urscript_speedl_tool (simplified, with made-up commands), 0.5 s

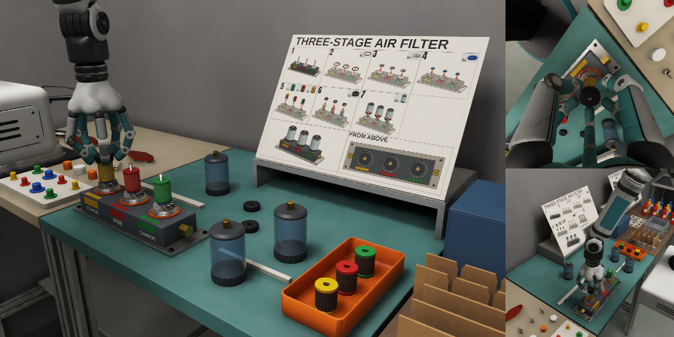R -308 265 854, 0 100 0, 76 0 64, 41, tips 0 -29 146, 28 -9 147, 16 23 146, -17 23 146, -27 -9 146. Base. Camera 391, -1 33 94, 100 3 0

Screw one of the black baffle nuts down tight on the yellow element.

speedl(in_tool([0.000, -0.001, -0.001, -0.01, 0.00, -2.01]), a=5)
rq_move(188)
set_thumb([0.000, 0.000, 0.000])
set_index([0.000, 0.000, 0.000])
set_middle([0.000, 0.000, 0.000])
set_ring([0.000, 0.000, 0.000])
set_little([0.000, 0.000, 0.000])
set_base([0.000, 0.000, 0.000])
